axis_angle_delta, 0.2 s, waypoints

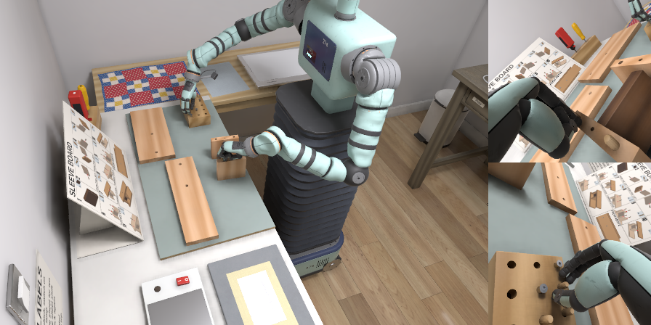R 463 -236 930, 0 0 -100, 72 69 0, 17, tips 13 24 104, 20 53 106, 6 54 105. L 436 117 971, 24 -24 -94, -83 45 -33, 0, tips 17 -37 68, 15 -39 104, 5 -37 63. Base. Camera 746 980 1867, -29 -65 -70, -93 36 5

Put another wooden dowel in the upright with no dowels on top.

right position: 0.1 0.0 -0.1; rotation: 0.27 0.96 0.06 0.1; gripper: 0.8; thumb: 0.0 0.3 0.1; index: 0.0 -0.5 0.0; middle: 0.0 -0.6 0.0
left position: 0.1 -0.1 -0.6; rotation: 0.36 0.93 -0.11 0.4; thumb: 0.0 0.0 0.0; index: -0.1 -0.5 0.1; middle: 0.0 0.0 0.0
base: 0.0 0.0 0.0
